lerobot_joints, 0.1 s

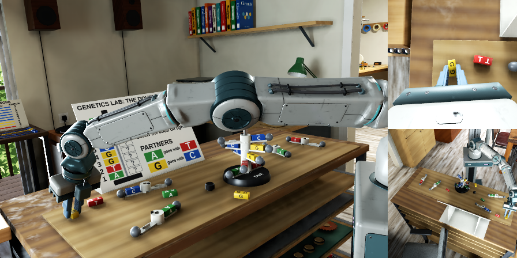R joints -31 80 -37 35 23 51 35, 821 233 25, 41 -13 -90, -30 -95 0, 17. Torso joints 585. Camera 182 803 401, 43 -88 -22, -90 -43 -6
{"j1.pos": -31.3, "j2.pos": 79.5, "j3.pos": -36.6, "j4.pos": 34.8, "j5.pos": 22.7, "j6.pos": 50.5, "j7.pos": 35.3, "grip.pos": 16, "t1.pos": 584.5}

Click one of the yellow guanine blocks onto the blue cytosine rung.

{"j1.pos": -31.8, "j2.pos": 77.6, "j3.pos": -36.5, "j4.pos": 36.9, "j5.pos": 22.6, "j6.pos": 50.6, "j7.pos": 34.8, "grip.pos": 0, "t1.pos": 584.6}
